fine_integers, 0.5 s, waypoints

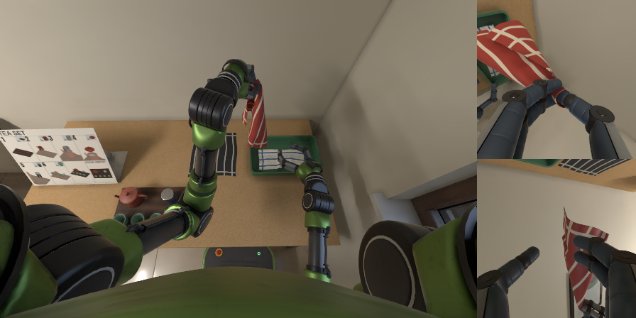R 492 -183 1021, 81 56 -17, -58 82 -3, 44, tips 0 -31 146, 12 30 146, -12 30 147. L 568 -34 1271, 64 -42 -64, 69 -4 72, 0, tips 0 3 144, 12 -2 145, -12 -4 148. Base. Camera 98 1 1655, 48 1 -87, 2 -100 0
49157,-18288,102123,-5577,16742,4197,4412,0,-3139,14577,1151,2964,14646,-1152,3001,14666,56796,-3365,127105,17901,14261,3323,0,0,349,14441,1152,-167,14530,-1152,-368,14768,0,0,0

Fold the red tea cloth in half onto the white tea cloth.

49152,-18088,102123,-5594,16758,4132,4378,0,-3149,14574,1151,2976,14640,-1151,3028,14661,56996,-3360,127105,17819,14251,3260,0,0,-2483,12480,1151,1969,13232,-1152,2314,13150,9,-40,-4
